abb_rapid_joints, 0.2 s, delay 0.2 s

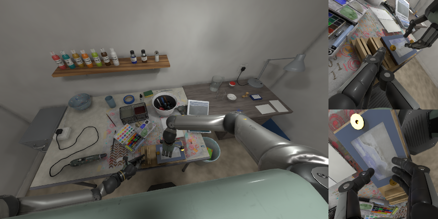R joints 52 24 -93 89 -68 -34 -8, 399 -81 76, 0 0 -100, -92 39 0, 38, tips 0 -29 145, 23 27 146, 0 27 147, -23 27 146. L joints 23 49 -105 92 34 4 160, 360 100 75, 56 -69 -46, -54 -72 43, 0, tips 0 -22 142, 23 -3 154, 0 -34 158, -23 -9 155. Torso joints 908. Base. Head -9 52. Camera 128 -10 888, 61 -9 -78, -15 -99 0
T_ROB_R: MoveAbsJ [52.1,23.6,-93.5,88.6,-68.0,-33.7,-7.9], vmax, fine, tool0;
T_ROB_R: g_MoveTo 38.5;
T_ROB_R: Set_thumb [0.0,-29.0,144.9];
T_ROB_R: Set_index [23.0,26.9,146.4];
T_ROB_R: Set_middle [0.0,27.1,147.0];
T_ROB_R: Set_ring [-23.0,26.7,146.3];
T_ROB_L: MoveAbsJ [23.5,48.8,-104.9,92.5,34.2,3.5,160.4], vmax, fine, tool0;
T_ROB_L: g_MoveTo 0.0;
T_ROB_L: Set_thumb [0.0,-22.1,142.4];
T_ROB_L: Set_index [23.0,-3.2,154.4];
T_ROB_L: Set_middle [0.0,-33.6,157.8];
T_ROB_L: Set_ring [-23.0,-9.3,155.4];
Set_torso [908.1];
Set_base [0.0,0.0,0.0];
Set_head [-8.6,51.5];

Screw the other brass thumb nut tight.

T_ROB_R: MoveAbsJ [57.4,27.3,-101.4,91.7,-63.0,-29.2,-45.7], vmax, fine, tool0;
T_ROB_R: g_MoveTo 38.1;
T_ROB_R: Set_thumb [0.0,-29.3,144.9];
T_ROB_R: Set_index [23.0,27.1,146.4];
T_ROB_R: Set_middle [0.0,27.0,147.0];
T_ROB_R: Set_ring [-23.0,26.1,146.5];
T_ROB_L: MoveAbsJ [23.4,48.6,-104.9,92.0,34.0,3.3,160.4], vmax, fine, tool0;
T_ROB_L: Set_thumb [0.0,-36.9,132.1];
T_ROB_L: Set_index [23.0,-9.4,155.8];
T_ROB_L: Set_middle [0.0,-16.5,156.8];
T_ROB_L: Set_ring [-22.0,-25.8,157.9];
Set_base [0.0,-0.1,0.0];
Set_head [-8.8,51.5];
